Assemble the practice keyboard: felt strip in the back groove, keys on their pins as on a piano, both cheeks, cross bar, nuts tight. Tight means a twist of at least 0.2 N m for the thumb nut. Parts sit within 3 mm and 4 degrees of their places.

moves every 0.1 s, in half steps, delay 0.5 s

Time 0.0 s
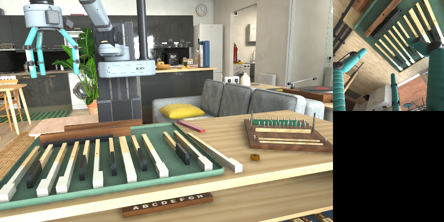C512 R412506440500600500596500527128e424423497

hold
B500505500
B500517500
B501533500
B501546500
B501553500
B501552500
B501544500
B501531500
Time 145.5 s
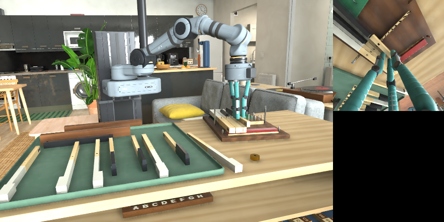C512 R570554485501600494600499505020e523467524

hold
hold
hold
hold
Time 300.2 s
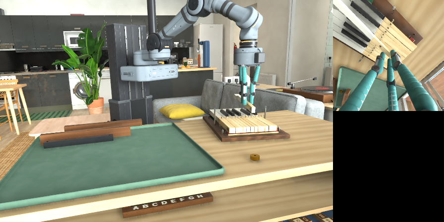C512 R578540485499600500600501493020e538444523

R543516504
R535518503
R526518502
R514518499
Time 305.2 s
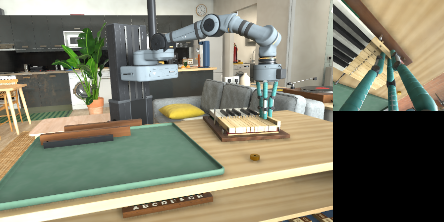C512 R597556488500600496600500506020e553465526

R501500501
hold
hold
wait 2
R501496501500500500516
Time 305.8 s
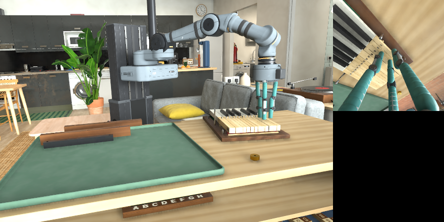C512 R597556488500600496600500505031e553464526

R501490501
R501484501
R496480499
R469474495503508500500
R435470494504516498500
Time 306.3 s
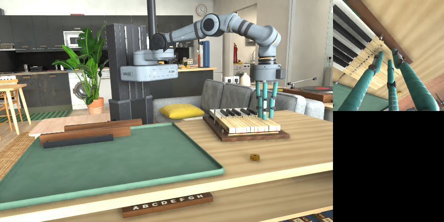C512 R597555488500600496600501506031e553464526

R415466492504518498500
R413464493506518500500
R415472495504520501500
R413482493504520501500
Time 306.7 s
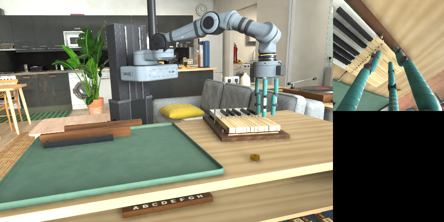C512 R595551488500600496600501503047e551460526

R408490491504520501500
R405496491501522501500
R408500491500522503500
R412502492501520501500
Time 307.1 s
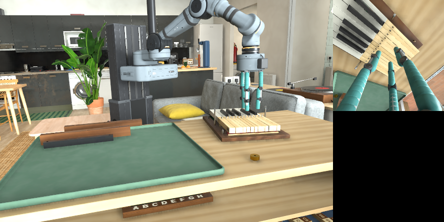C512 R576544487501600498599499489047e538443524

R412502492501520501500e441480487
R413502493501520501500
R409504492501522501500
R405504491501522501500
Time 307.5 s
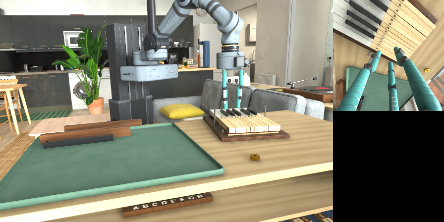C512 R556543485500600499596499473047e525434522

R406502489500520500500
R408498488500520500500
R408496488501522501500
R406498489501522501500
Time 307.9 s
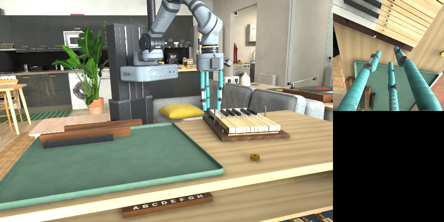C512 R536544484500600500591500458047e512429519

R408498491501520501500
R408498491500520503500
R408502493499520501500
R409508495500520500500
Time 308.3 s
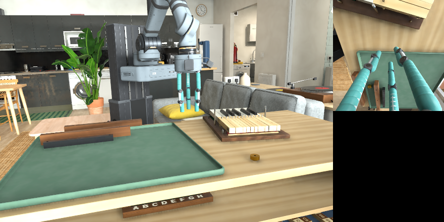C512 R516543481501600500583499444047e499426517

R408506493501522501500
R409500492501522501500
R411496490500522500500
R410496488499520501500
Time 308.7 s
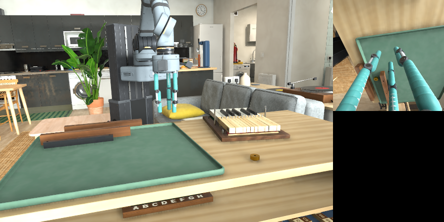C512 R495543480500600499573499432047e486424516

R409498486499520501500
R409500486501520501500
R408502488501520501500
R408504491500520500500
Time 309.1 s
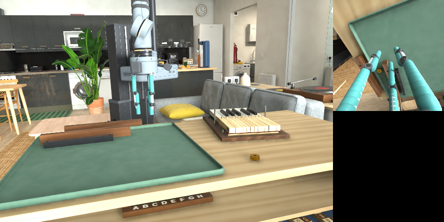C512 R475544479501600500561500421047e473424515

R406506495499520501500
R408512496499518501500
R408516496499516501500
R406516495500516500500
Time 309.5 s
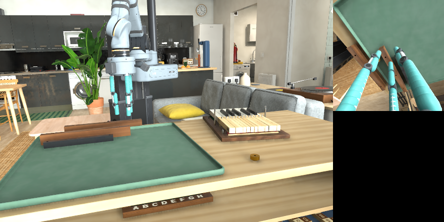C512 R458543476500600500550500413047e463424514

R407518498500516500500
R414520499499514501500
R445518498499510501500
R476516497
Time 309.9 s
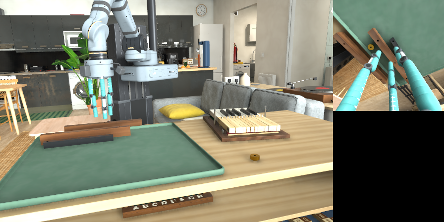C512 R437546475500600500537500407047e450427513

R494514497
R499510499
hold
hold
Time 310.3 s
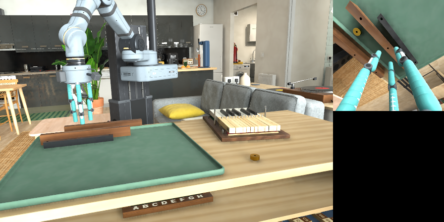C512 R418550475501600500526500404047e436433512

R501500499
hold
hold
hold
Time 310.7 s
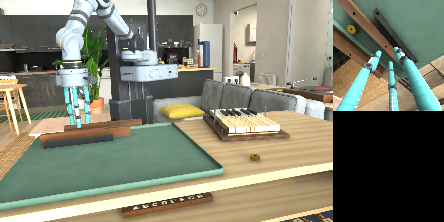C512 R416552475500600500525500403047e434435511

R500504500
R500508500
R500514497
R500516497
R500516500
R500514500
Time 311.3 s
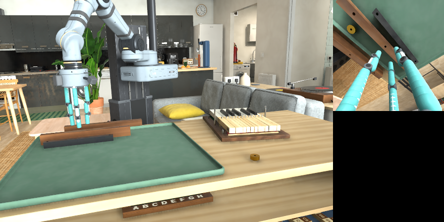C512 R416553475500600500525500403047e434435511

R500514500
R500512500
R501508499
R501506499
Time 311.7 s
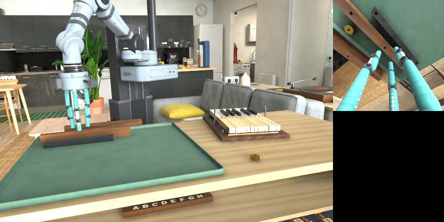C512 R416555474500600500525500403047e433437510

hold
hold
hold
hold
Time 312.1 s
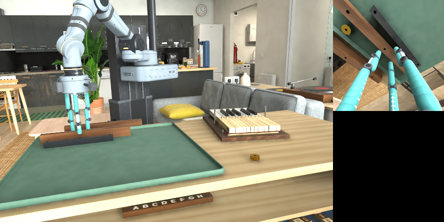C512 R417558474500600500525500403047e433439508

R500502500
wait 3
R499500501500502500480
hold
R500500500
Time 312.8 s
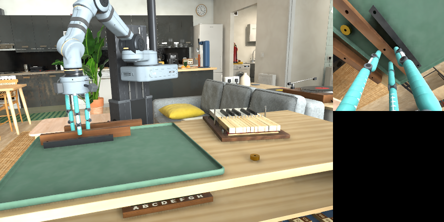C512 R417559474500600500525500403047e433440508

hold
hold
hold
hold
hold
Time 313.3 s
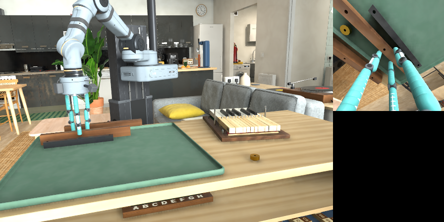C512 R416559474500600500524500403037e433440508

hold
hold
R500492500
R500484500
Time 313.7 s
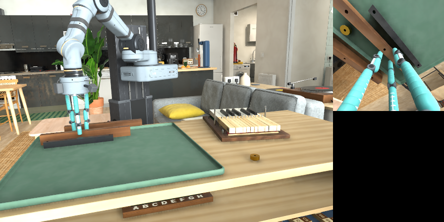C512 R416559474500600500525500403036e433440508

R500476500
R501470501500498500500
R511464502
R524462501500496500500
R545456504501492501500
R564454508501488501500e542462520
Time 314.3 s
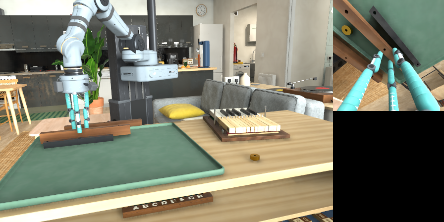C512 R417557474500600500524500403036e433439509

R578464510501482499500
R581480513501476499500
R585490511501472499500
R591492508501470499500
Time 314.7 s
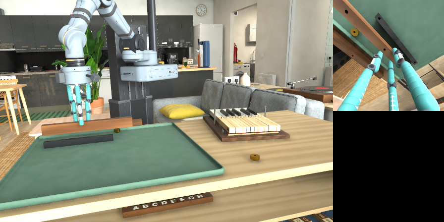C512 R420549474500600500527500404036e436434512

R591492508501470499500
R588490508500470500500
R588490511500470500500
R588490514501470499500
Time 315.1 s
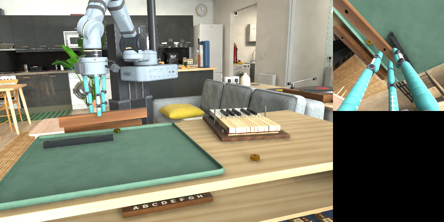C512 R440542476499600500544500410036e450425516

R588490514501468499500
R587490515501468499500
R585492514501470499500
R584494513500470497500
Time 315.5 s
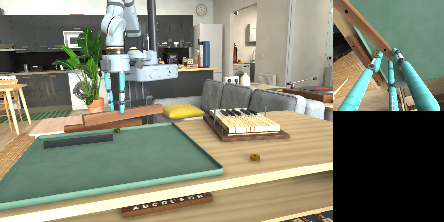C512 R457541478499600499561500421036e459423517

R585494511500470497500
R587494510500470500500
R591492508500470500500
R594490508501470499500
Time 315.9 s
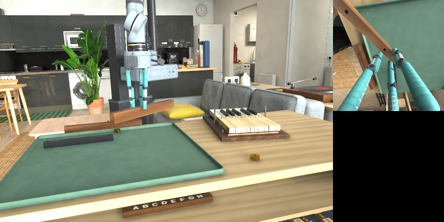C512 R476539481499600500578501438036e472421519

R591492511501476499500
R588496517500480500500
R586498517499484499500
R586498517500488497500
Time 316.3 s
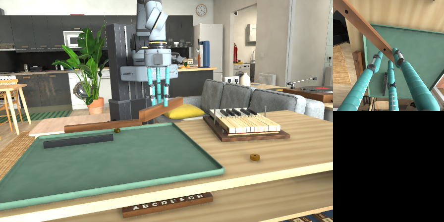C512 R498537483499600499592501460036e486420521

R586498517501490499500
R588498517500488500500
R587498518499488499500
R587500518499488499500
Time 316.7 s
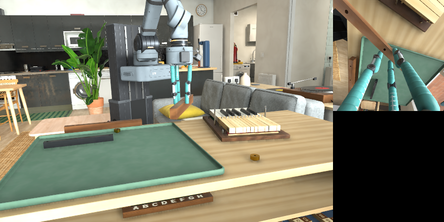C512 R518536485499600499597501476036e498421523

R587498515499488499500
R587498512501488499500
R587498512501488499500
R585498514499490499500
